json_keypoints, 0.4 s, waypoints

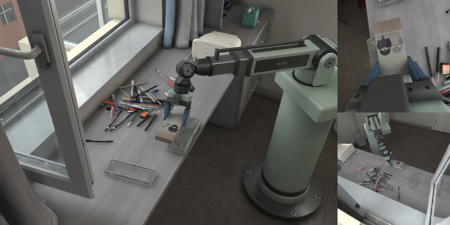R 735 36 79, 32 34 -89, 73 -68 0, 72. Camera 1115 1065 1059, -25 -72 -65, -95 33 0
{"arm": {"points": [697.1, -4.2, 185.6, 701.6, 67.8, 79.2, 768.9, 4.8, 79.4]}}

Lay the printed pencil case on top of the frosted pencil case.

{"arm": {"points": [654.4, 3.8, 166.7, 659.6, 72.6, 60.3, 721.9, 19.2, 60.5]}}
